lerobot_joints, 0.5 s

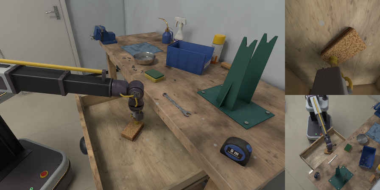R joints -18 84 163 155 0 -84 59, 803 248 750, 0 0 -100, -65 -76 0, 0. Torso joints 530. Camera 1000 -251 1302, -26 77 -58, 95 32 1
{"j1.pos": -18.2, "j2.pos": 83.7, "j3.pos": 163.1, "j4.pos": 155.3, "j5.pos": 0.0, "j6.pos": -83.8, "j7.pos": 58.5, "grip.pos": 0, "t1.pos": 530.2}

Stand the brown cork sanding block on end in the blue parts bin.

{"j1.pos": -18.2, "j2.pos": 87.0, "j3.pos": 161.1, "j4.pos": 153.5, "j5.pos": 0.0, "j6.pos": -87.1, "j7.pos": 58.5, "grip.pos": 0, "t1.pos": 530.0}
